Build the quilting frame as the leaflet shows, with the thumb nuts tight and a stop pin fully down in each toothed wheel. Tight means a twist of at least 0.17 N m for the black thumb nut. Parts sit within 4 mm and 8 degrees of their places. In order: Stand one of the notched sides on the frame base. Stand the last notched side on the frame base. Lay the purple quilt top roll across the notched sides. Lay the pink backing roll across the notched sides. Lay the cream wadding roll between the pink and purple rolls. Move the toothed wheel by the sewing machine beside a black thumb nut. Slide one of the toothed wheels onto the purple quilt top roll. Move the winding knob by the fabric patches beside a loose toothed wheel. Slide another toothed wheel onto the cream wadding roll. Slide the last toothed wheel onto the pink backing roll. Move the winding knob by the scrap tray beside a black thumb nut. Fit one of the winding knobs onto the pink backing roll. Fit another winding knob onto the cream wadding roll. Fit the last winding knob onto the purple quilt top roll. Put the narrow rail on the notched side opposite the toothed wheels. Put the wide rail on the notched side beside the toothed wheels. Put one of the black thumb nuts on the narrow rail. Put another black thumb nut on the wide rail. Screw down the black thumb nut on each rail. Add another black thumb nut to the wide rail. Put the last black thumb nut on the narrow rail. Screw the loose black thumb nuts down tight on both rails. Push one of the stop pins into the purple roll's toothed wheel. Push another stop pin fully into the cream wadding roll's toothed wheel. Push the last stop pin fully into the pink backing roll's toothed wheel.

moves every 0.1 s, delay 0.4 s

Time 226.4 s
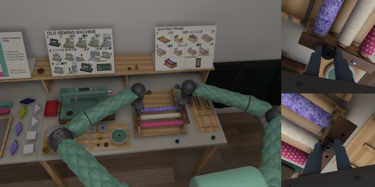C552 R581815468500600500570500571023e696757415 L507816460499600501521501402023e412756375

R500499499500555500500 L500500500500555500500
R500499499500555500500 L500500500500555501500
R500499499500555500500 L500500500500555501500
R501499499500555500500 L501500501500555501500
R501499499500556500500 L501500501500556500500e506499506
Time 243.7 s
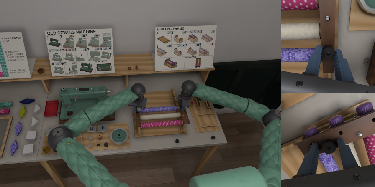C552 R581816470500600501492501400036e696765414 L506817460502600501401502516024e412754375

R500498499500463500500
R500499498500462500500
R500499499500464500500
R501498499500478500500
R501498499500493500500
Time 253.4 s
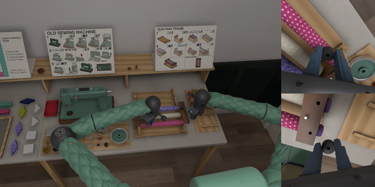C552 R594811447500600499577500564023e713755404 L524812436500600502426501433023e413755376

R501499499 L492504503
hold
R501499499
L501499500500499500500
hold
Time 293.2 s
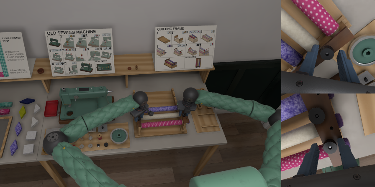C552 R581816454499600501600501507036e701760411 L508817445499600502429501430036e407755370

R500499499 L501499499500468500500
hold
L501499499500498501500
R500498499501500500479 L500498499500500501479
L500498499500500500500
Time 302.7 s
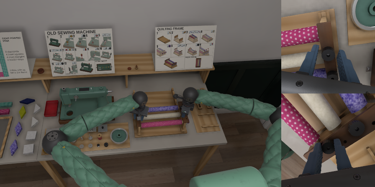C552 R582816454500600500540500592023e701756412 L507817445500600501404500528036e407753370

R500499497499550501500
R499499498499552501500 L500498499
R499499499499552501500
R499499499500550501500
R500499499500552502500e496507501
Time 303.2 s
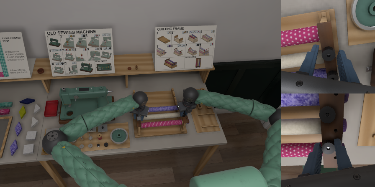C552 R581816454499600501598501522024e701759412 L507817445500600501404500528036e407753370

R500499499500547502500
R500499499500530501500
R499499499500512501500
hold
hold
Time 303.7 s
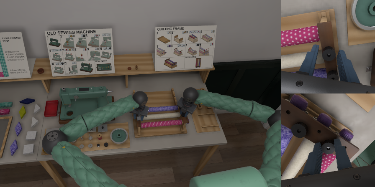C552 R581816455499600501581501441024e701762411 L507817445500600501404500528036e407753370

R500499499500501501514
R500499499500501501512
hold
R499499499501500500500
hold
hold
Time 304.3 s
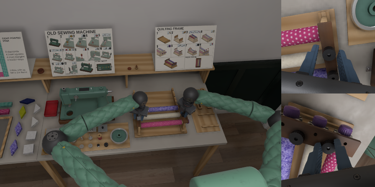C552 R581816455499600501562501422024e701763411 L507817445500600501404500528036e407753370

R501498499
hold
hold
hold
hold
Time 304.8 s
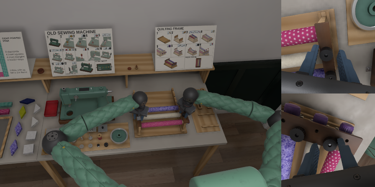C552 R580816455499600501562502422036e701763411 L507817445500600501404500528036e407753370

R501499499500477500500 L502498501
R501499499500454500500 L503498502500496500500
R500499499500446499500e497495503 L502498501500477500500
R500499499501445499500 L501498500500458500500
R500498499501444500500 L501498499501448500500e504504504
R501498499501444500500 L501499499501446500500
R501498499501444499500 L500499499501446500500
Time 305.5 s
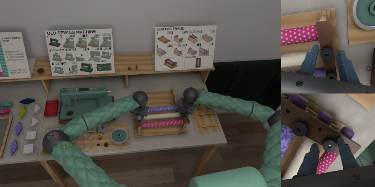C552 R581816455498600501584502446036e701762411 L507817446500600501403500525036e408753370

R500499499501443499500 L500499498500449500479
R500499499500443499500e495494504 L500499498500468500500
R501499499500444499500 L501499499500488500500e502501503
R500498500500444500500
R500499499500444500500
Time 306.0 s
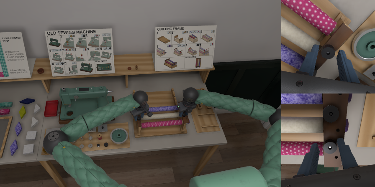C552 R581816454499600501590501544036e701759412 L508817446499600502420500440036e408755370

R501498499501444500500
R501498499501444499500 L501498499500504500500
R501498499501445499500e496494503 L501498499500523500500
R500497500500447499500 L501498500500544500500
R500490501500468500500 L501498500500554499500
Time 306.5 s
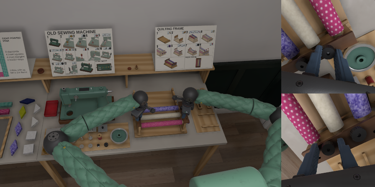C552 R582816454500600500507500600036e701755412 L508817445498600501440500420024e408755370

R502483504500486500500 L501498499500557499500e504499504
R510481515500491500500 L501498499500557500500
R518485527500488500500 L501498499500557500500
R523492533500485500500 L501498499500556500500e503498504
R525498534500483500500 L501499499500553500500
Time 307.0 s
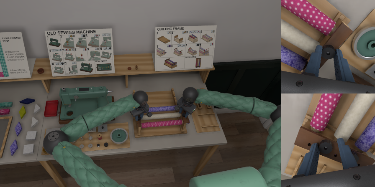C552 R583815455500600501426499567036e701752413 L508817445500600502408500461024e408754370

R526505532500482500500 L501499499500534500500
R526510531500482499503 L501498499500513500500
R526516529500482499500
R525520527500482500500
R522523526501482500496
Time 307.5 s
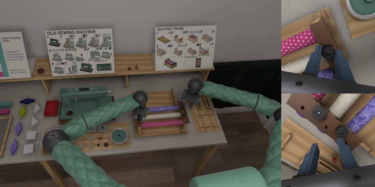C552 R592809469500600501412499547036e704749411 L507817446501600501419500558025e408752370

R518524525501483500495
R513526523500483499500
R509525521500484499500
R504518516501488500500e484508509
R501512510501492500500
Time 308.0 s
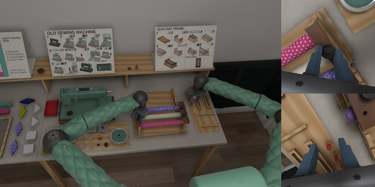C552 R604817484500600500402500519039e705753410 L508817446501600501426500567023e408752370

R500505504501496500500
hold
hold
R500498500500500500500
hold
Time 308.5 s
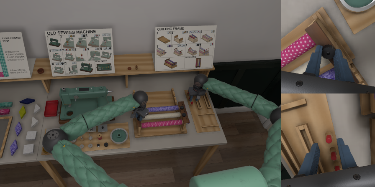C552 R609830496500600500400500490034e702756412 L508817446501600501426500567023e408752370

hold
hold
hold
R501504499500500500497 L500498499500500500515
R501511500500500500504 L500498499500500500513
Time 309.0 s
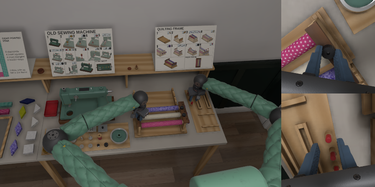C552 R609831497500600500401500489034e701757412 L508817446501600501426500567023e408752370

R501515501
R501516501 L500499499
R501514500
R501512499
R500506499
R499502499
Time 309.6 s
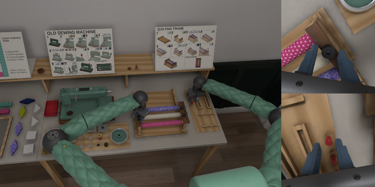C552 R609836497500600500401500489028e700759412 L508816446501600501426500567036e408752370

hold
R500498499500500500480
R500498499
hold
hold
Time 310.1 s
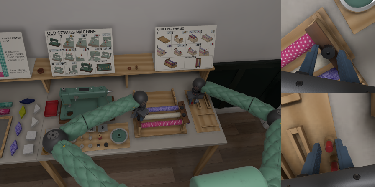C552 R609841498500600500401501489028e700762412 L507817446501600501426500567036e408752370

hold
hold
R501489499
R501480497
R496473493
R490469488
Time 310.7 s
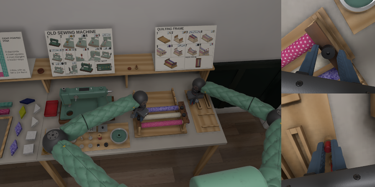C552 R609841498500600500401500489012e700762412 L507817446501600501426500567036e408752370

R483463482
R479457477
R475454475
R472455476e487483509
R469464477e483485511
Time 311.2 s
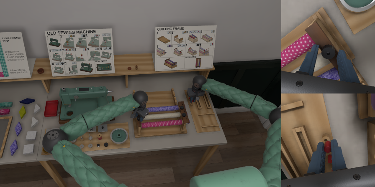C552 R606829494500600501401500489012e701757412 L508817446501600501426500567036e408752370

R468474479
R474488483
R482497488
R492502494
hold
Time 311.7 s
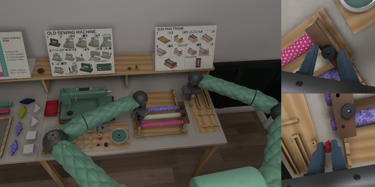C552 R591808482501600501401501489012e699747414 L507817446501600501426500567036e408752370

R500499499
hold
hold
hold
L501499499500477500500
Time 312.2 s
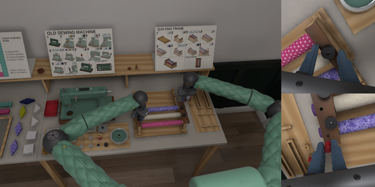C552 R585807478501600500401501489012e695747416 L507817446501600501426500567036e408752370

L501498499500454500500e504503504
L501499498500446500500
L501498498501448500505
L501494498500464500500
R501498499 L500487500500482500503
L500484502500487500500
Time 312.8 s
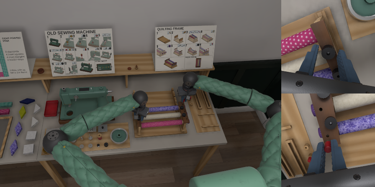C552 R584807478501600500401501489012e695747416 L508817446501600501408501539036e408753370

L500484503500486500500
L500488508500484500500
L499494513500484501500e508497510
L499497515501484501500
L500498515501483500500
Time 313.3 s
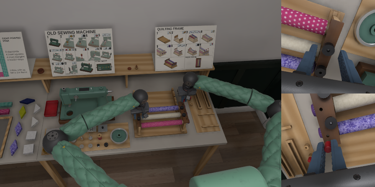C552 R585807478501600500401501489012e695746416 L508813446500600501402501480040e408753370

L499498515500483500500
L498498514500483500500
L498499514501484500500
L499501512501484500500
L499507508500485500500
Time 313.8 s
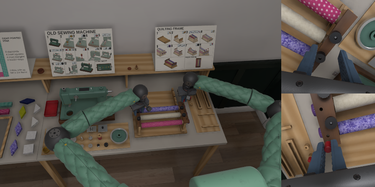C552 R585807478501600500401501489012e695747416 L508810451499600502411500455040e410751373

L500513502500487500500
L500513499500490500500
L500508498501493500500
L501503498
L501500499
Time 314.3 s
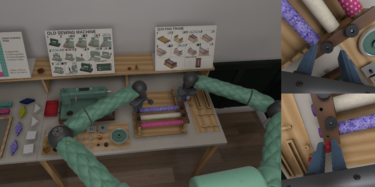C552 R585807478501600500401501489012e695747416 L507812460499600501431500427040e413752376

hold
L500499499500500500475
hold
hold
hold
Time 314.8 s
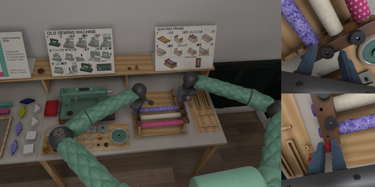C552 R585807478501600500401501489012e695747416 L507816460499600502440501420040e413754376

L501498499500504500500
L501498499500523500500
L501498499500544500500
L501499499500553500500e505498505
L501499499500556500500
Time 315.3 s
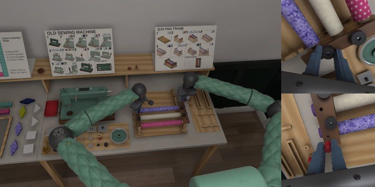C552 R585807478501600500401501489012e695747416 L507816460499600502439501421024e413755376

L501499500500556500500
L501499500500556500500
L501499499499556500500
L501498499499553500500e505497506
L501498499500533500500
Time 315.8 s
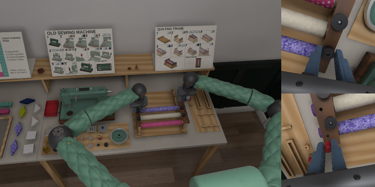C552 R585807478501600500401501489012e695746416 L506816459500600502400501492025e413753376

L501498499500513500500
hold
hold
L501498499500501500490
hold
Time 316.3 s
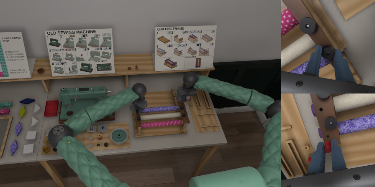C552 R585807478501600500401501489012e695747416 L506817460501600500425501566023e413751376

L501498499500501500514
L501498499500501500513
hold
hold
hold
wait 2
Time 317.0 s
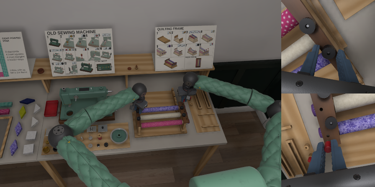C552 R585807478501600500401501489012e695747416 L506817460501600500426501567033e413751376

hold
L501498499501478500500
L501498499501457500500
L500499499501448500500
L500499499500448500500
L500499498500449500500
L500499498501450500500e505504504
L500498499501449500500
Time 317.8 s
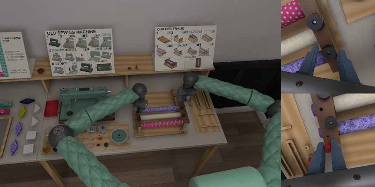C552 R585807478501600500401501489012e695747416 L506816460501600501409500541036e413752376

L500498500501448500500
L500499499500448500500
L501498499500449500500e505504505
L501498499501448500500
L500498499501448500500
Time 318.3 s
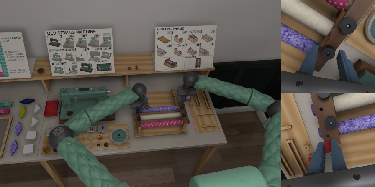C552 R585807478501600500401501489012e695746416 L507816459499600502409500458036e413753376

L500499499500449500500
L501499499500448500500
L501499499501448500500
L500499498501449501500e504503504
L500499498500448500500
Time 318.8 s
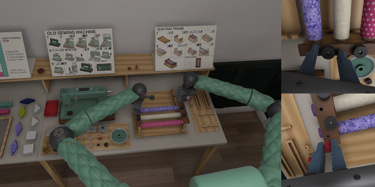C552 R585807478501600500401501489012e695746416 L507816460498600501492501400036e413755376

L501498499500448500500
L501498500500449500500
L500498499501448500500
L500498499501448501500
L500498498500448501500e505505504
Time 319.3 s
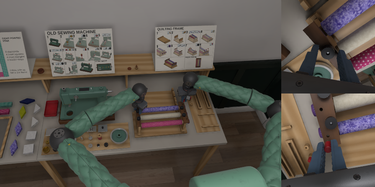C552 R585807478501600500401501489012e695747416 L508817461498600499578501437036e413757376

L501498499500449500500
L501499499501449500500
L501499499501448500500
L500497499500452500500
L500490500500470500500
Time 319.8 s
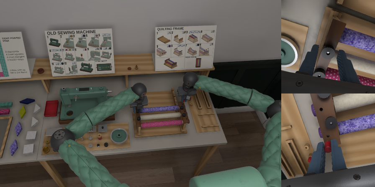C552 R585807478501600500401501489012e695747416 L507816461499600498596502528036e413760376

L502484501500488500500e506495507
L510483504500492500500e511492513
L520487507500488500504e519499519
L527496509500485500500e524506522
L529502510500484500508
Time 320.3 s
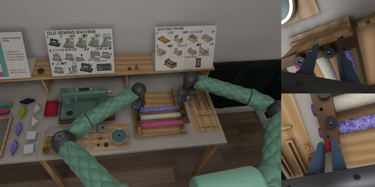C552 R585807478501600500401501489012e695746416 L506815461501600498544502590036e413762375

L530509509500483500500
L530513508501483500500
L530515508501484500500
L528513507500485500500
L522508505500488500500
